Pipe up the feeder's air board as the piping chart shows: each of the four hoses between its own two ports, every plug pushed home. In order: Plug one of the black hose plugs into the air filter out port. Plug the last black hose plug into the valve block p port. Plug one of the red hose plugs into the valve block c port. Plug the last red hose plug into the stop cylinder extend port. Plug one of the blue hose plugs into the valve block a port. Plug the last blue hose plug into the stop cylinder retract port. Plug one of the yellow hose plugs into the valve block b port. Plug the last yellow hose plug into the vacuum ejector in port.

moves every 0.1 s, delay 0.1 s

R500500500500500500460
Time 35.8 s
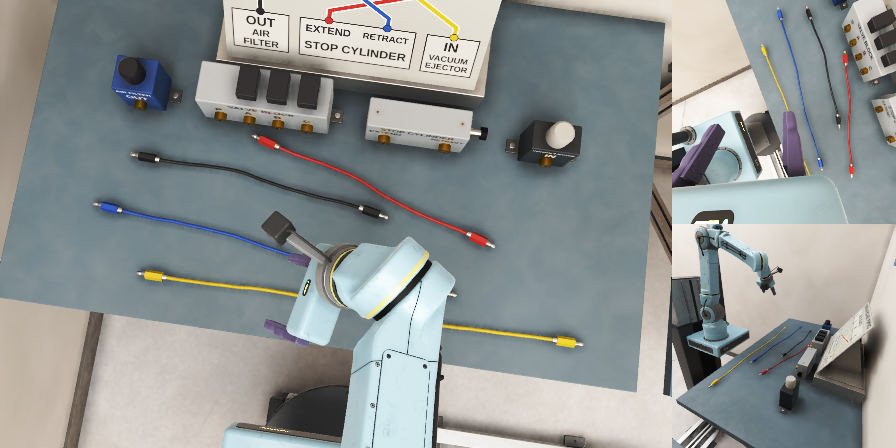C583 R486695265444581520535501594072e500632176

R497503503500500500460
R492509507500500501460
R486517513
R480524518501499501500
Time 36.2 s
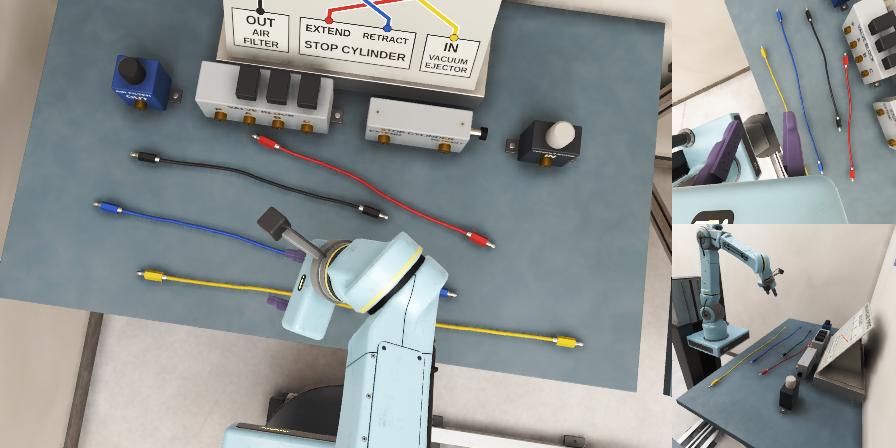C583 R482699268444580520535501594034e500632180

R475529522501498502500
R473531524501498503500
R472532526501499504500
R471533526502498504500
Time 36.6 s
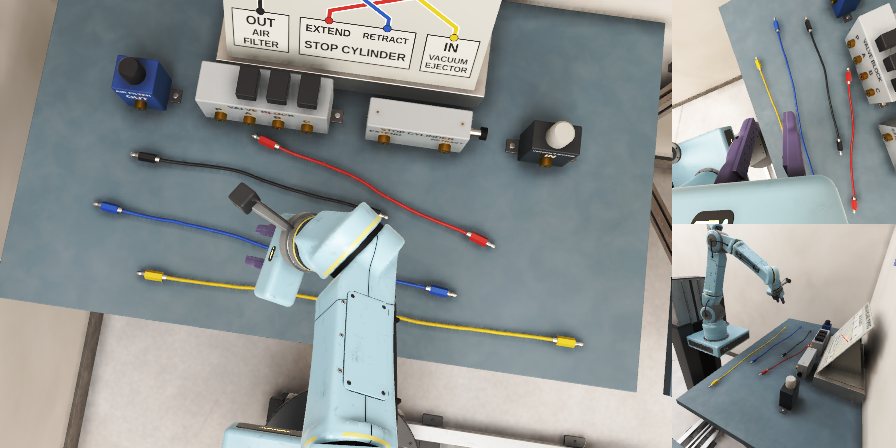C583 R471713279440578520533501594031e497636195

R471533526502498504500
R472531527502498505500
R471532527502498505500
R472532527502497505500
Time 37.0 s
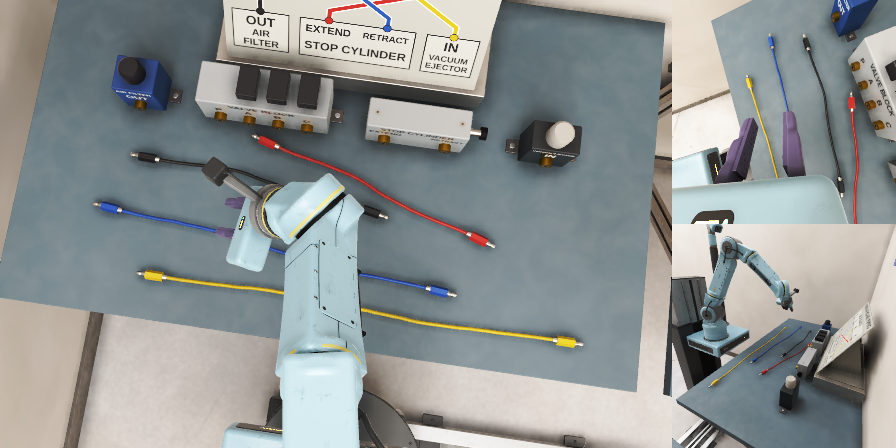C583 R458727290434573519529501596031e494643213

R471531527502497505500
R472532528502498505500
R471532527502498505500
R472531527502498505500
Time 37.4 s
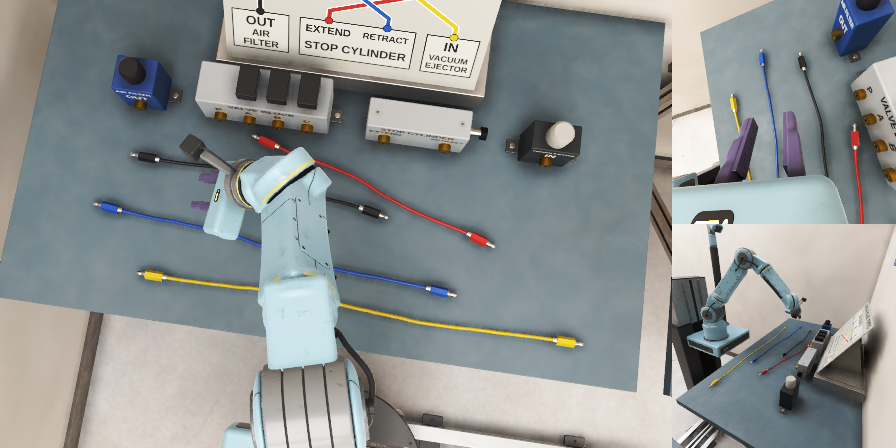C583 R446741302429568518525501597031e491655229

R471532527502498505500
R471532527502498505500
R473530525502497505500
R476529522501498505500
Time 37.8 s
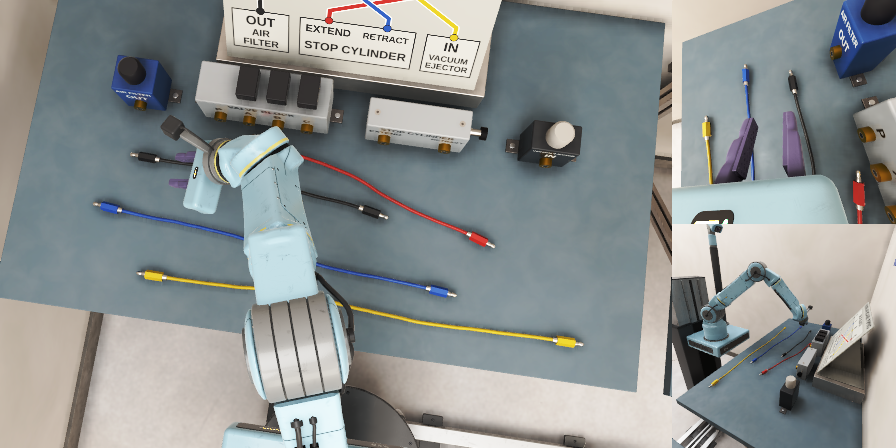C583 R433756314423562517521500598031e487671244

R480525517501499504500
R484522513501499503500
R489516508501499502500
R493511504501499502500
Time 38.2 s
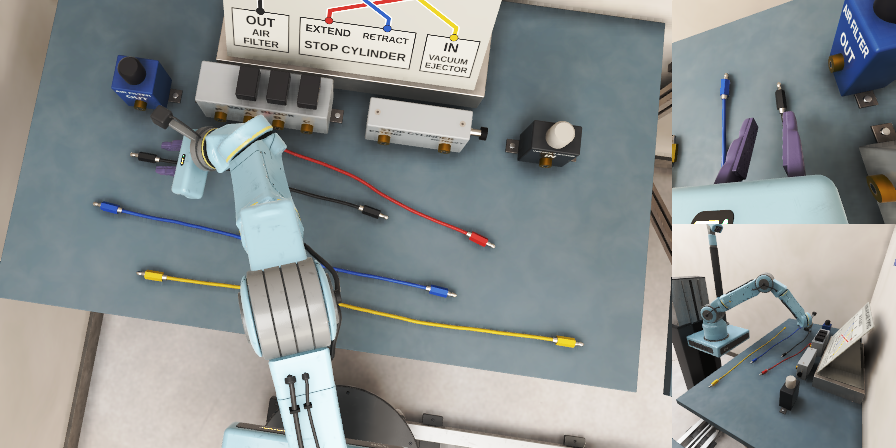C583 R426765319420558516519500598031e485682251

R496506502
R499503501
R500500500
R500500500
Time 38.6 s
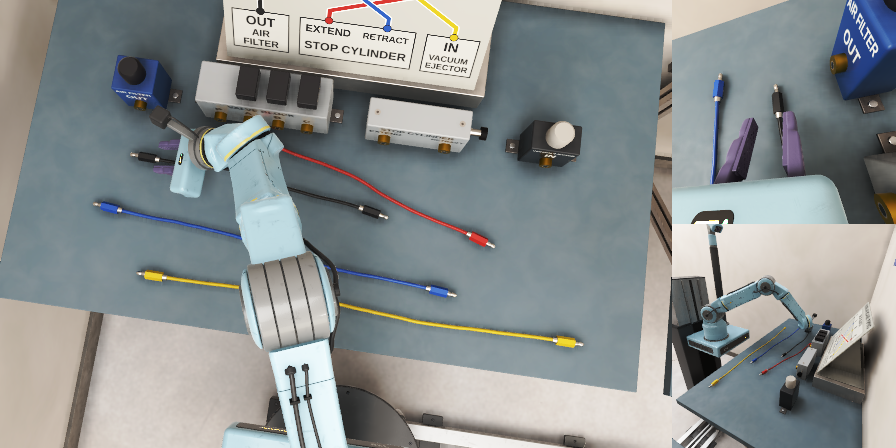C583 R425767320420557516519500598031e484684252

hold
hold
R494504501
R487509502
R484513502499499500500
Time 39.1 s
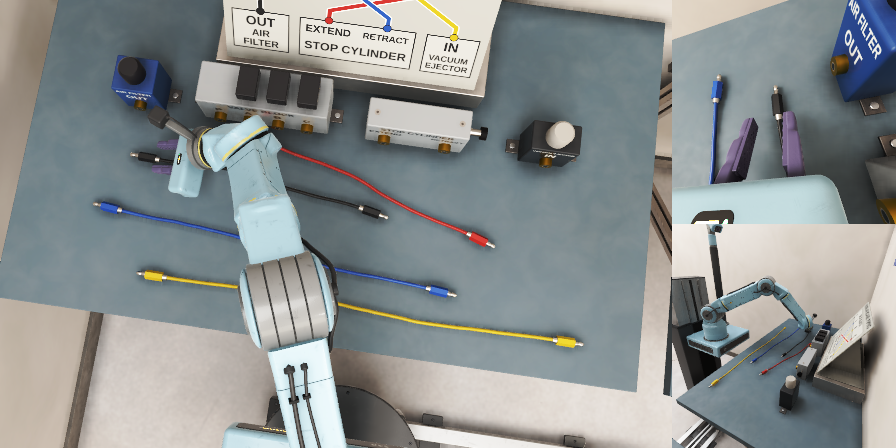C583 R423769320420557516519500598031e483686253

R485514502
R488513502
R491511501
R495507501
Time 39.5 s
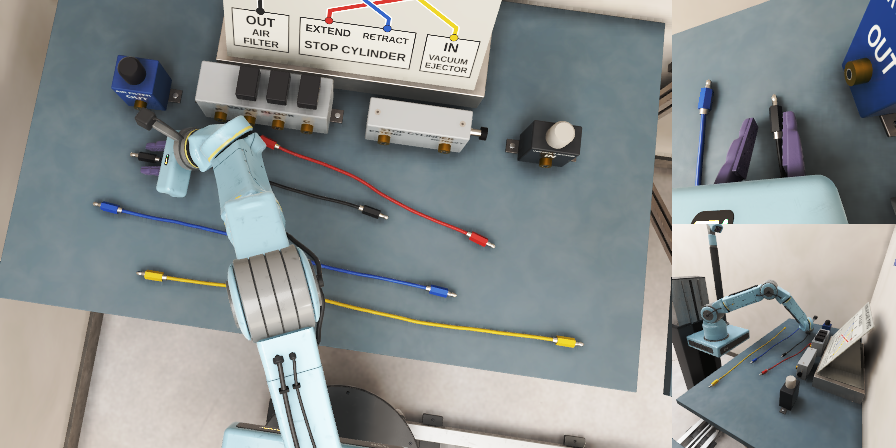C583 R417774321419557514518501598031e479691255

R497505500
R498502500
R499501500
hold
hold
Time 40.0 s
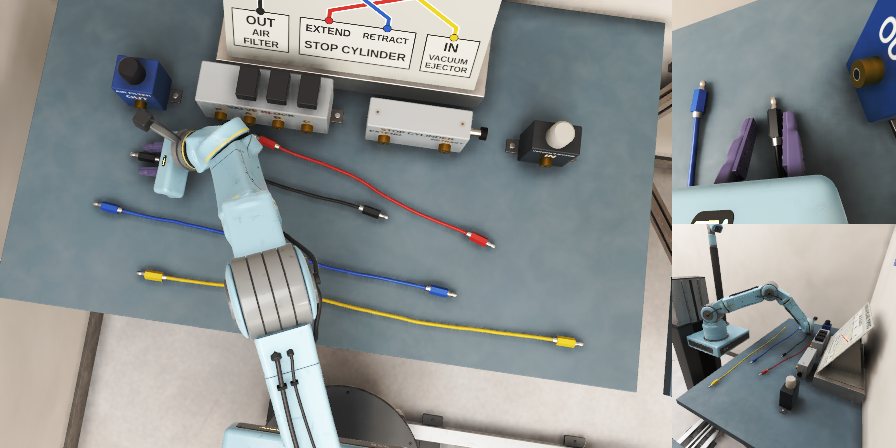C583 R416776321419557515518500598031e479692255

hold
R500501500500500500469
hold
hold
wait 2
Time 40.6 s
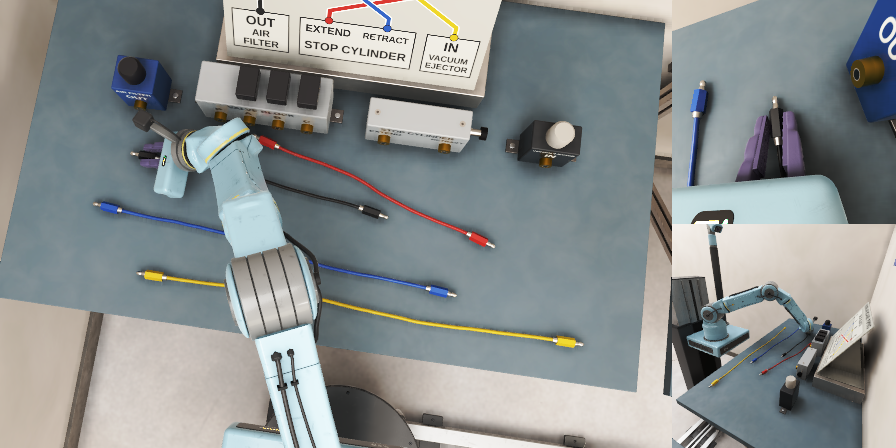C583 R416776321419557515518500598015e479692255

hold
R500496500500502500500
R500489500500505500500
R500481500500508500500
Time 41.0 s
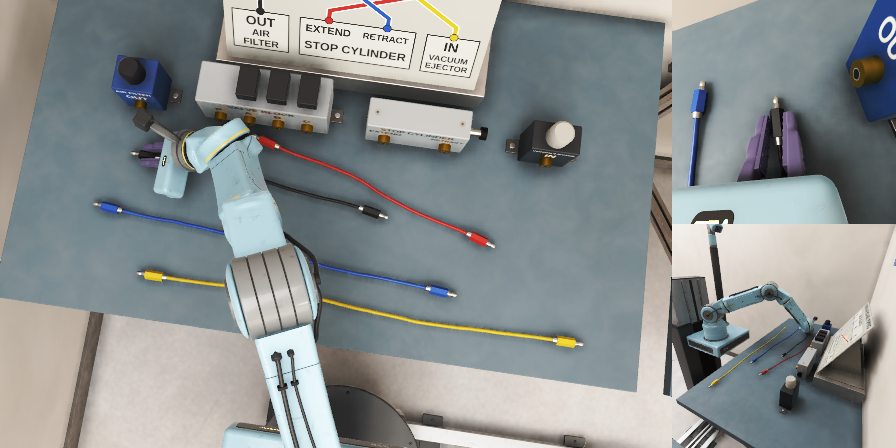C583 R416775321420557516520500598014e479690254

R500477501500512499500
R500477501500516499500
R499481501500518500500
R499485501500519500500
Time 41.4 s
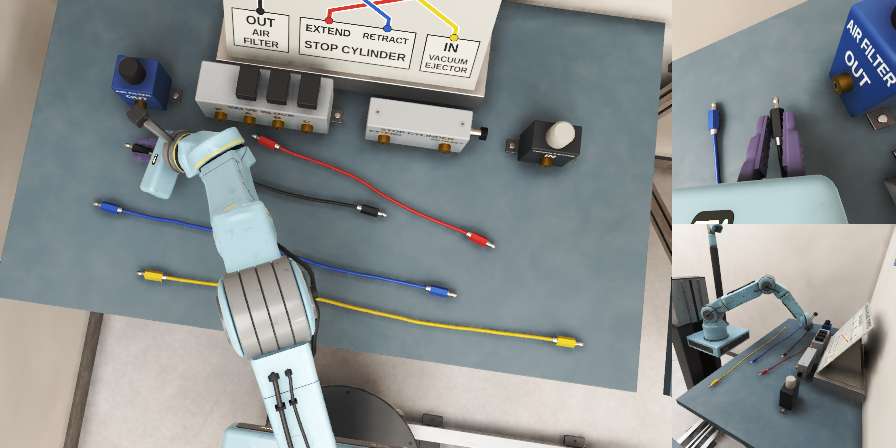C583 R416765322425558532539500592014e478679248

R500490501500519500500
R500493501500519499500
R500495501500519499500
R499496501500519500500
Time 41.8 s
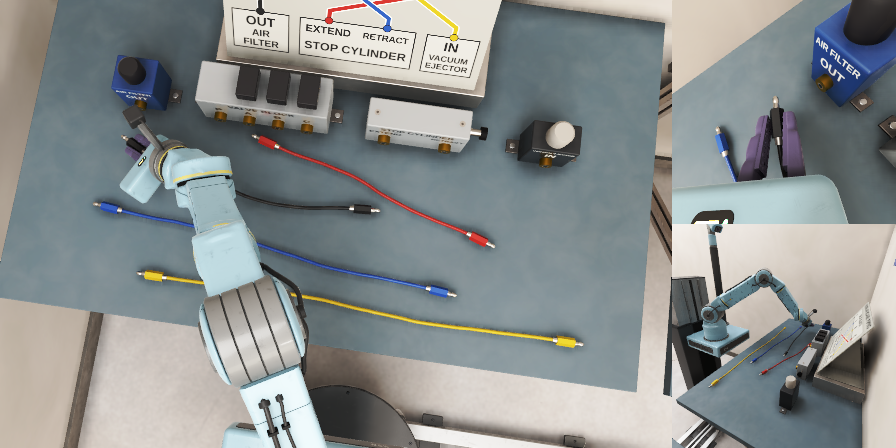C583 R416761322437558552564500577014e471673242

R499497502500519500500
R500499502500519500500
R500500501500519500500
R500501502500519499500e451507473
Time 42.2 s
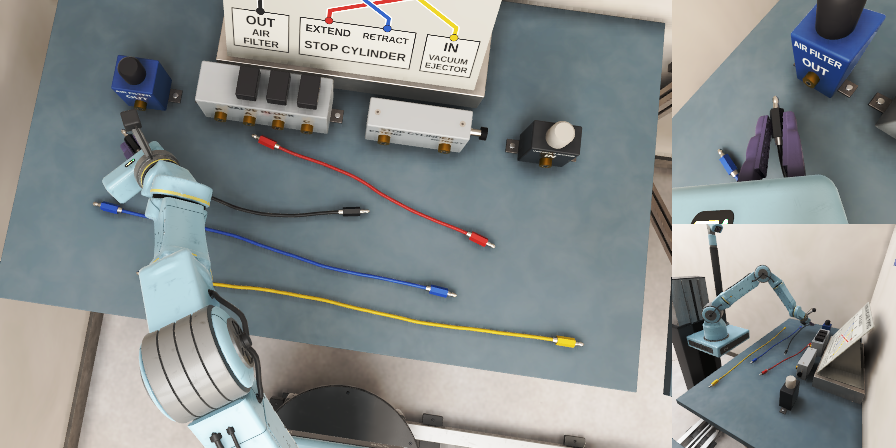C583 R416760323454558567583501556014e456671233

R499503502500520499500e445514470
R498504502500520500500e447519470
R499504502501520500500e451524471
R499505502501519499500e456527474
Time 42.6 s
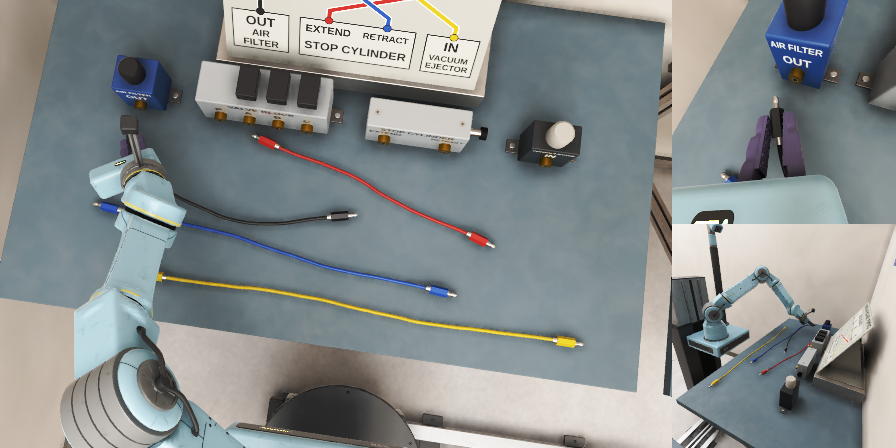C583 R415761323475558577595501530014e434678221

R499507502500519499500e460531477
R499508504500519500500
R499509506501517500500
R500509507501514500500
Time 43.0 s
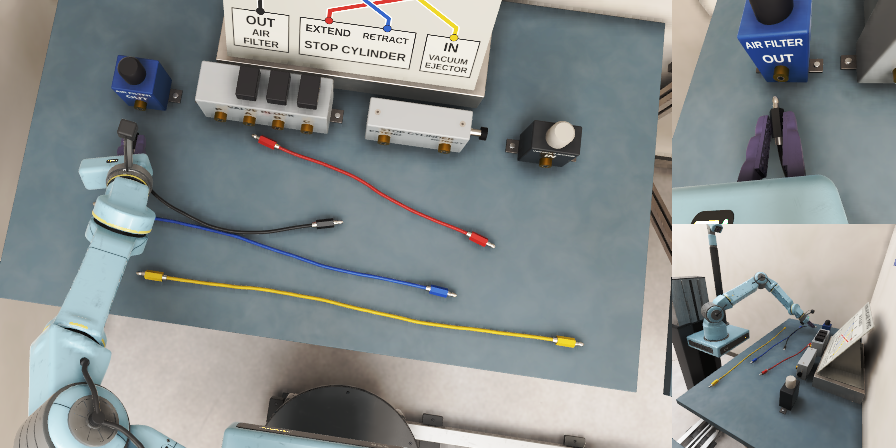C583 R415764324497558581600501503014e421691214

R500509507501512499500
R501507507500509499500
R500506507500506500500
R501503505500504500500
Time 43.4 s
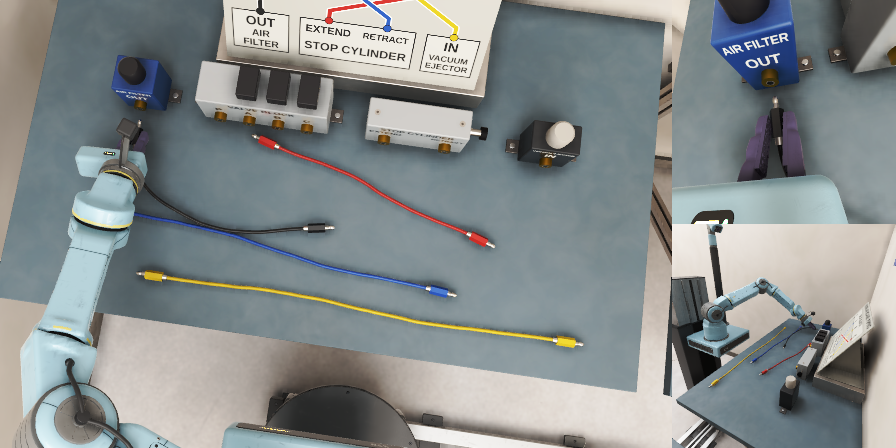C583 R415767327511558581599500487014e418698216

hold
R500500501
hold
hold
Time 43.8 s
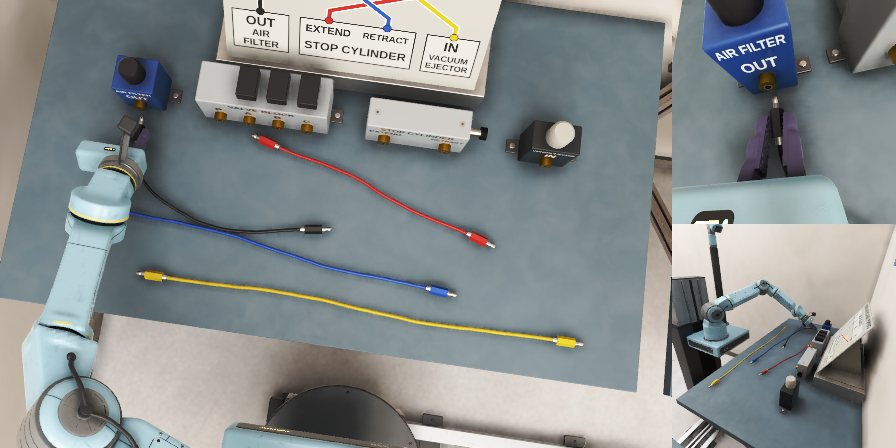C583 R415768328513558581599500484014e418698217

hold
hold
hold
R498498502e503497503
R496496504e505496505
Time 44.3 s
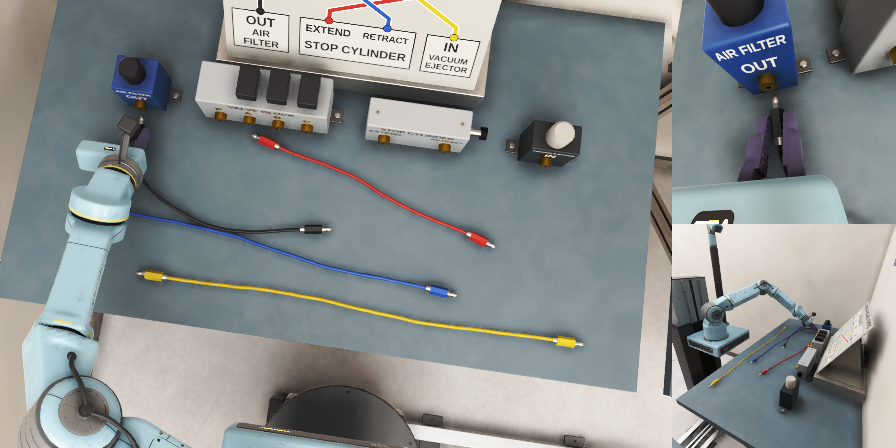C583 R415767329513558581599500484014e419698217

R497497505e505497505
R499499505501499500500e504499505
R500500505e503500504
R500500504
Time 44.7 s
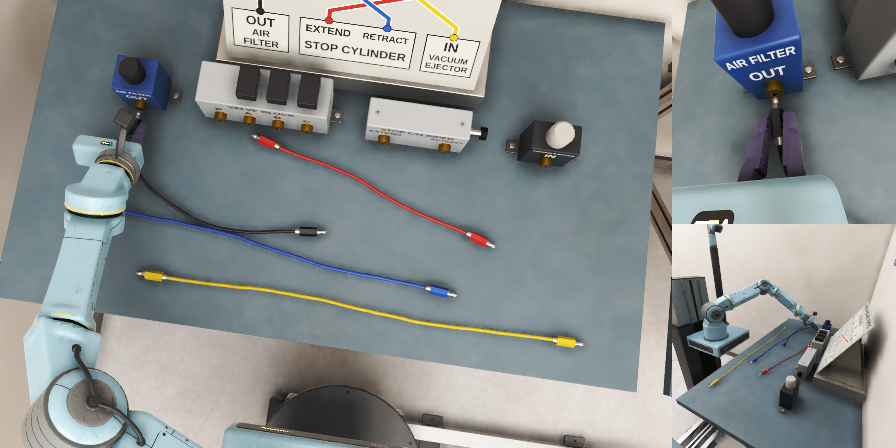C583 R414767331512557581599500485014e421697219

R501500505
R502500507
R502500509
R501499511
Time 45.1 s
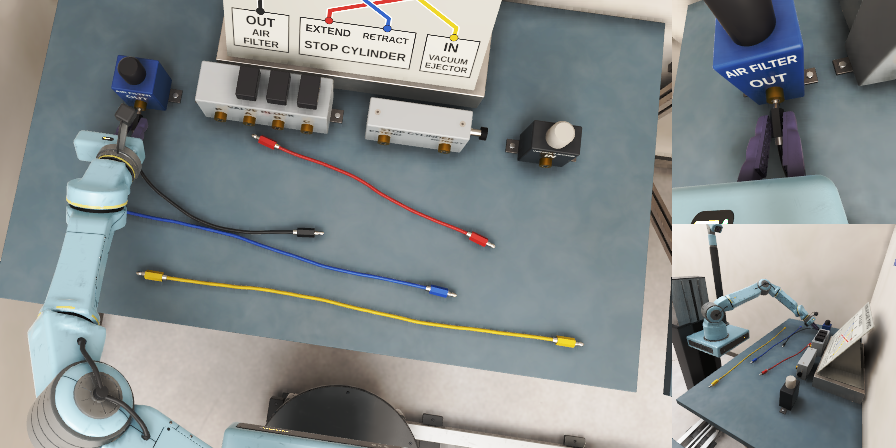C583 R415767333512557581599499485014e422698222

R501499512500500501500e510500513
R501499512e510500513
R501499513e507502511
R501499514e506504510
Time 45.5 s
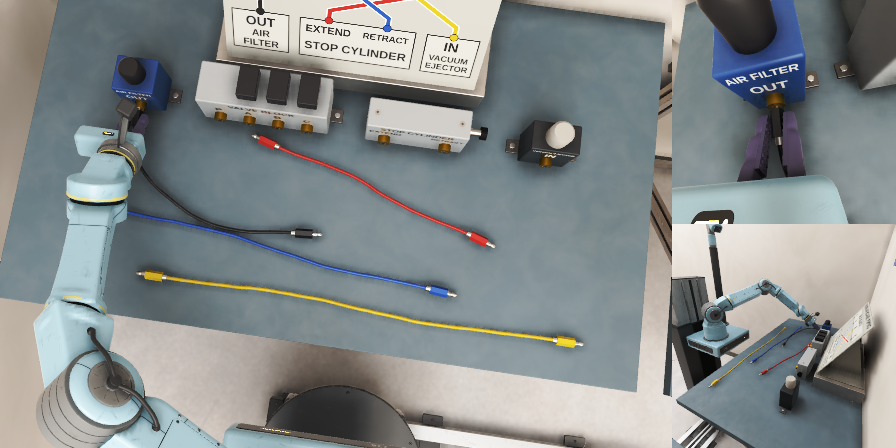C583 R415767334512559580599500485014e425696225

Re504505508
R501499511
R500499504
R499499498e496499494
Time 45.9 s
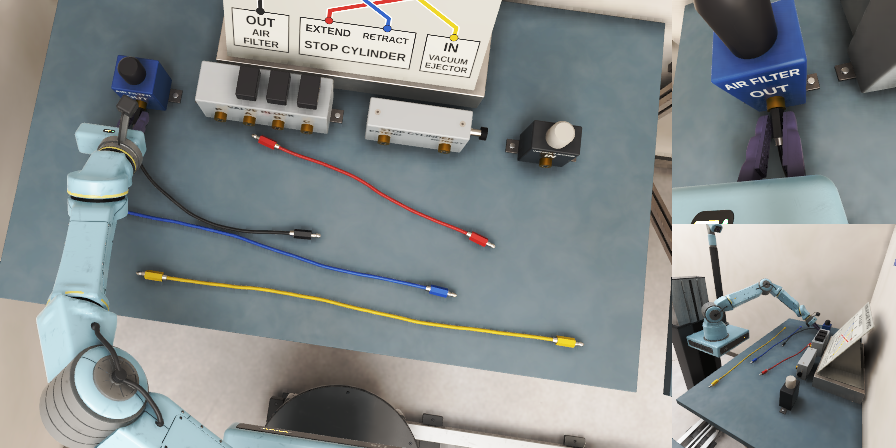C583 R415767335512558580599500485014e426696225

R499499497e498498497
hold
hold
hold
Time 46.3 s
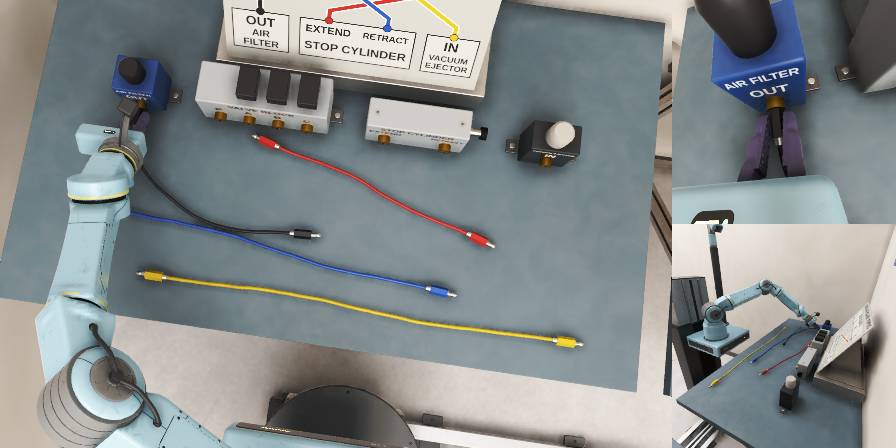C583 R415767335512557581599500485014e425696225

R499499497500500500516
hold
hold
hold
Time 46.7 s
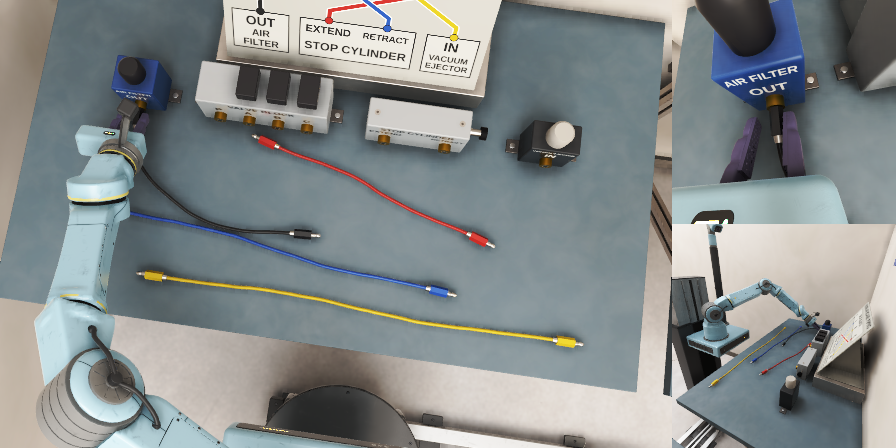C583 R415767335512557581599500485030e425696225

R500496498500502500500
R502489495499504500500e506488500
R506483491499508500500e509482498
R513481487499513500500e508481496
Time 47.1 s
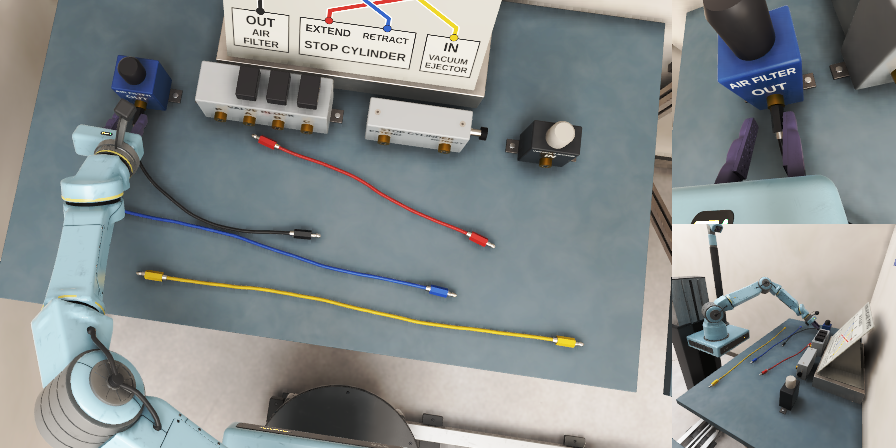C583 R417762333517558580598500478030e427692224

R517485482498516500500e508481495
R521489479498518500500e509481497
R524494479498519500500e508485498
R526498478498519500500e508488499
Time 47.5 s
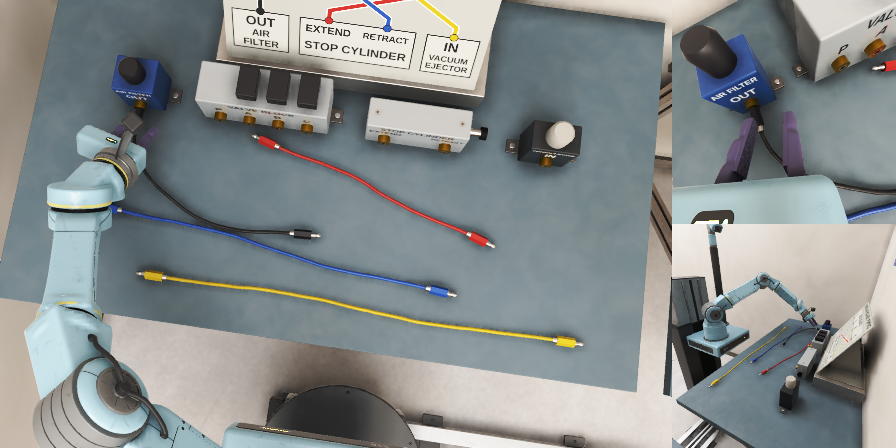C583 R425757324537560571589500454030e430684222

R528500477499519500500e511488501
R528501477499519501500e512489503
R528502477498519501500e511490503
R529503476498519501500e511490504
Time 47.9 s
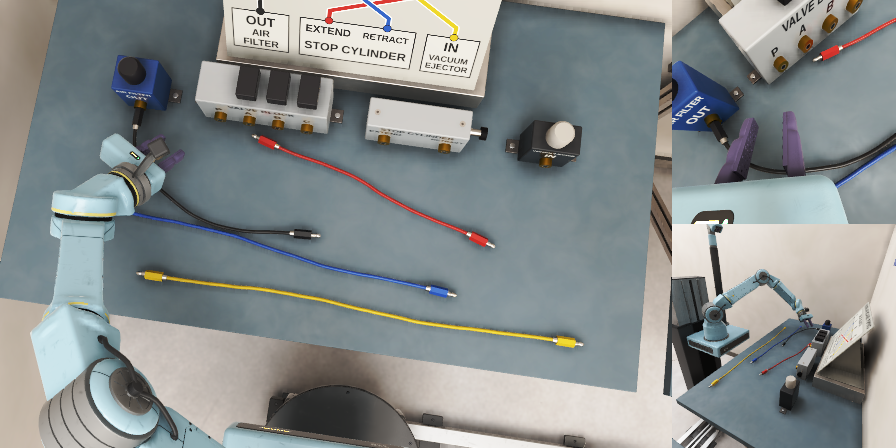C583 R437758314554562557573501431030e435679223

R530503476498519501500
R530502476499519501500
R529502476499519501500e511492503
R529503475498519501500e513492505
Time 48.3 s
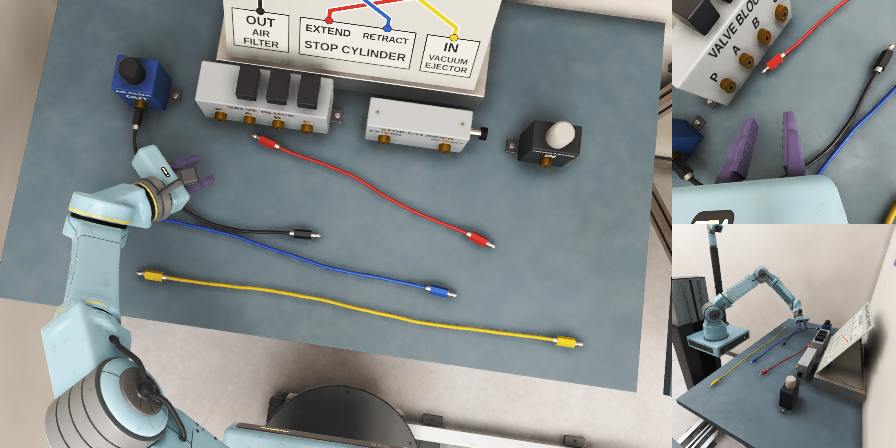C583 R450758303566564540551501414030e439675223

R530503476498519501500e510494503
R529503476499519501500e507495502
R529505476499519501500e510495505
R529506477499519501500e520493511
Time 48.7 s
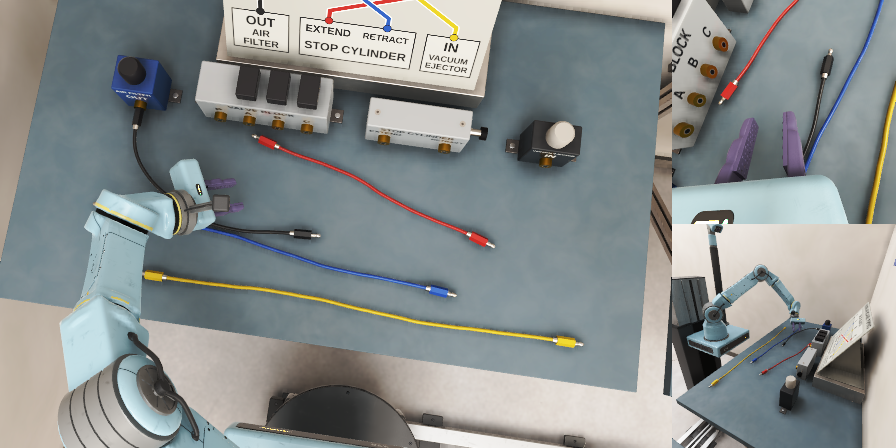C583 R462760293573566519525500403030e443672224

R527507479499518501500e528493517
R524508482500517501500e531495519
R520509485500515501500e529498519
R516510489500512501500e525501517
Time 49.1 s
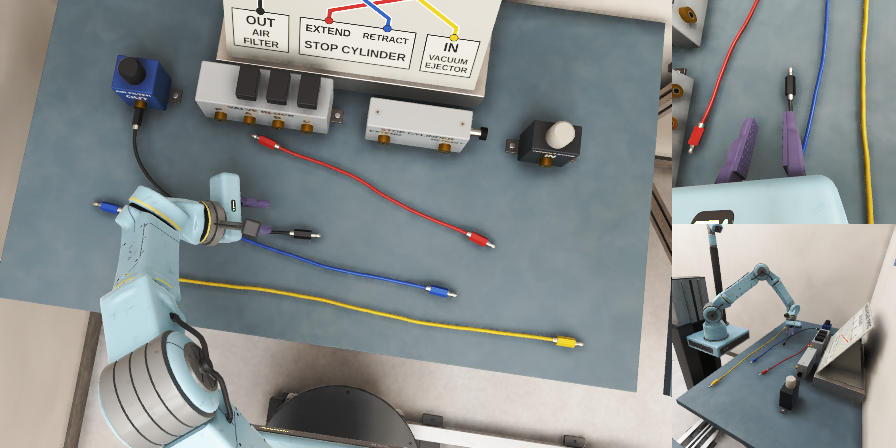C583 R473764284574567500499500400030e456670232

R510509494500509501500e517503514
R506508497499506501500e511504510
R503505499499503500500e507504507
R501503499500502500500
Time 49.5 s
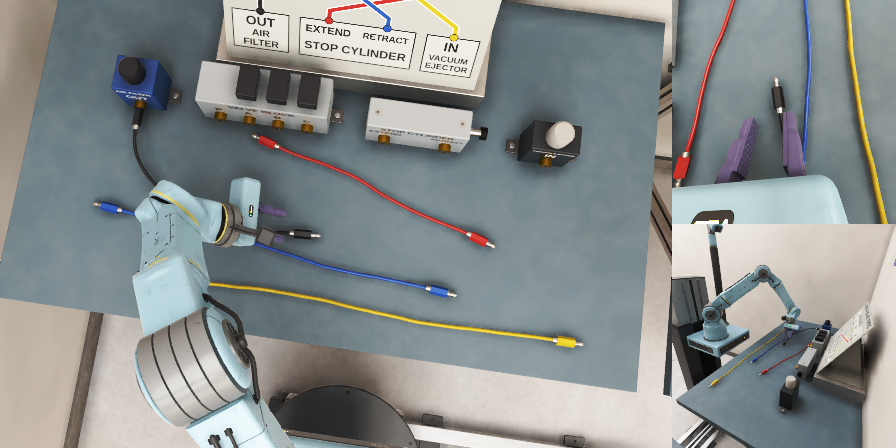C583 R476767282573568492490500401030e461671236

hold
hold
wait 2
R507504500
R513507499500499500500
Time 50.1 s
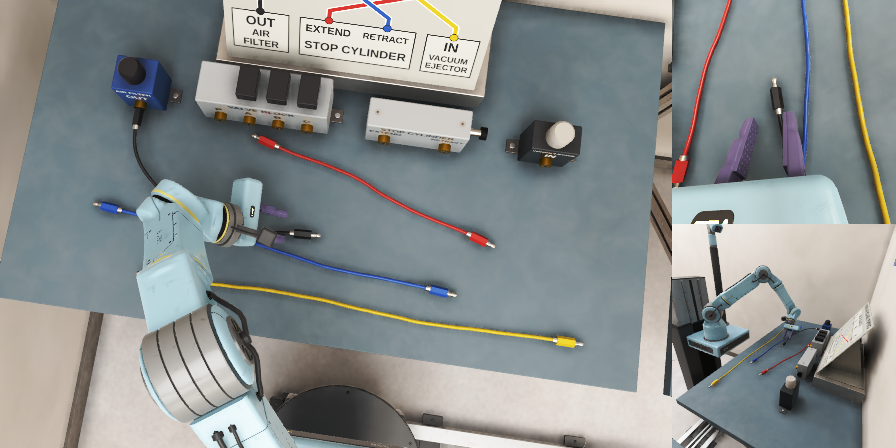C583 R476767282573568492489500401030e462671237

R516510498
R515512498
R512512499
R510510500
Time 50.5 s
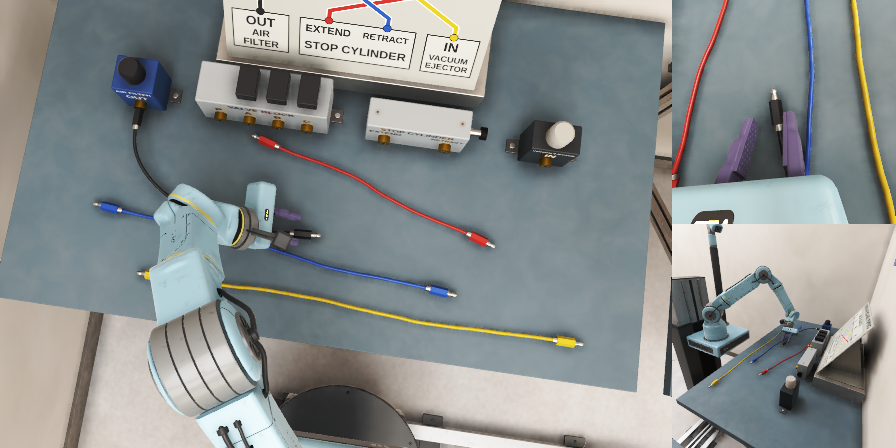C583 R483772282573568492490500401030e464673239

R506507500
R503505500
hold
R500501500
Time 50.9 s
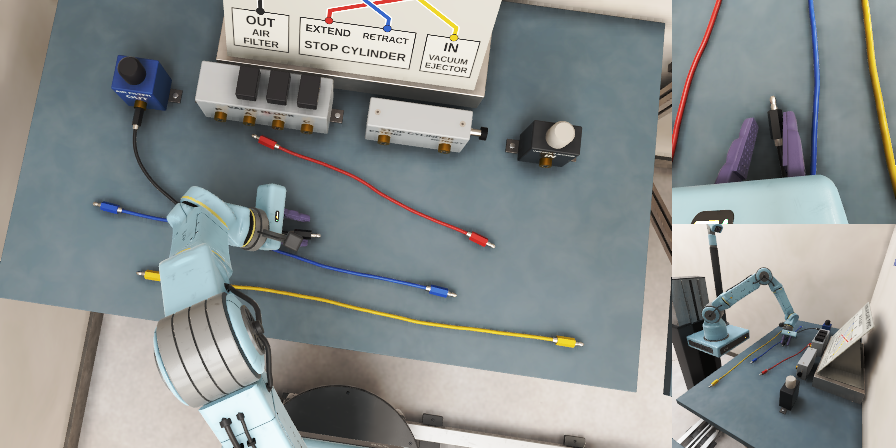C583 R485775282573568492490500401030e464674240

hold
hold
hold
R500501500500499500470
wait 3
